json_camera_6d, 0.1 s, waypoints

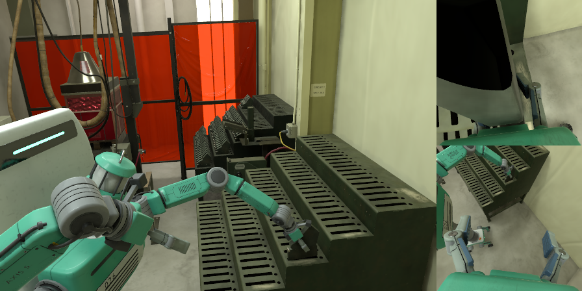R -115 188 668, 47 42 78, 79 20 -58, 116. L 413 481 1515, 57 75 32, 9 33 -94, 26. Base. Camera 2025, -5 -94 -33
{"right": {"position": [-0.115, 0.188, 0.668], "rotation": [0.404, -0.884, 0.235, 0.786, 0.204, -0.584], "gripper": 0.116}, "left": {"position": [0.413, 0.481, 1.515], "rotation": [0.815, -0.567, -0.117, 0.094, 0.330, -0.939], "gripper": 0.026}, "base": [0.000, 0.000, 0.000]}

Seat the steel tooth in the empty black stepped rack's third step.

{"right": {"position": [-0.120, 0.189, 0.667], "rotation": [0.401, -0.886, 0.233, 0.786, 0.202, -0.585], "gripper": 0.116}, "left": {"position": [0.414, 0.490, 1.518], "rotation": [0.816, -0.565, -0.121, 0.086, 0.325, -0.942], "gripper": 0.000}, "base": [0.000, 0.000, 0.000]}
